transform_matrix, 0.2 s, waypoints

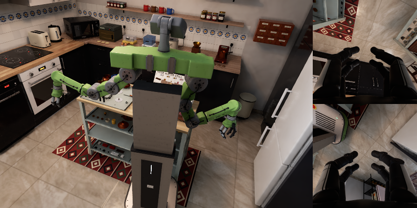R 152 -496 112, -9 -4 -100, 43 -90 0, 31, tips 18 -24 147, 18 23 146, -18 24 147, -18 -24 146. L 136 819 177, -2 20 -98, -100 -9 0, 25, tips 18 21 147, 18 -21 147, -18 -21 147, -18 20 147. Base. Camera -989 -100 1109, 81 10 -58, 17 -98 6
right matrix: 0.898 0.431 -0.089 0.152 0.429 -0.902 -0.043 -0.496 -0.099 0.001 -0.995 0.112; gripper: 0.031; thumb: 0.018 -0.024 0.147; index: 0.018 0.023 0.146; middle: -0.018 0.024 0.147; ring: -0.018 -0.024 0.146
left matrix: 0.089 -0.996 -0.017 0.136 -0.976 -0.091 0.197 0.819 -0.198 -0.001 -0.980 0.177; gripper: 0.025; thumb: 0.018 0.021 0.147; index: 0.018 -0.021 0.147; middle: -0.018 -0.021 0.147; ring: -0.018 0.020 0.147
base: 0.000 0.000 0.000

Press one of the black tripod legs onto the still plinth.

right thumb: 0.018 -0.023 0.147
left matrix: 0.088 -0.996 -0.018 0.136 -0.976 -0.090 0.199 0.819 -0.200 0.000 -0.980 0.177; thumb: 0.018 0.020 0.147
base: 0.000 0.001 -0.002
